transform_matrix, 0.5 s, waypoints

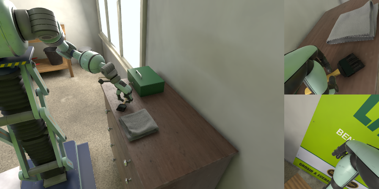R 446 87 506, 0 0 -100, 100 0 0, 96, tips 15 -12 123, 21 106 124, 4 106 125, -13 107 122. L 112 538 9, -1 1 -100, -68 -73 0, 4, tips 18 -32 107, 18 -59 108, 6 -44 63, -10 -42 57. Camera 861 319 609, -75 33 -57, 39 92 2
right matrix: 0.001 1.000 0.000 0.446 1.000 -0.001 -0.002 0.087 -0.002 0.000 -1.000 0.506; gripper: 0.096; thumb: 0.015 -0.012 0.123; index: 0.021 0.106 0.124; middle: 0.004 0.106 0.125; ring: -0.013 0.107 0.122
left matrix: 0.732 -0.681 -0.007 0.112 -0.681 -0.732 0.005 0.538 -0.008 0.001 -1.000 0.009; gripper: 0.004; thumb: 0.018 -0.032 0.107; index: 0.018 -0.059 0.108; middle: 0.006 -0.044 0.063; ring: -0.010 -0.042 0.057

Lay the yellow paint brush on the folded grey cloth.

right matrix: 0.001 1.000 0.001 0.445 1.000 -0.001 -0.001 0.087 -0.001 0.001 -1.000 0.506
left matrix: 0.733 -0.681 -0.006 0.147 -0.681 -0.733 0.005 0.539 -0.008 0.000 -1.000 0.065; gripper: 0.000; thumb: 0.018 -0.038 0.103; index: 0.020 -0.051 0.104; middle: 0.006 -0.045 0.063; ring: -0.010 -0.042 0.056
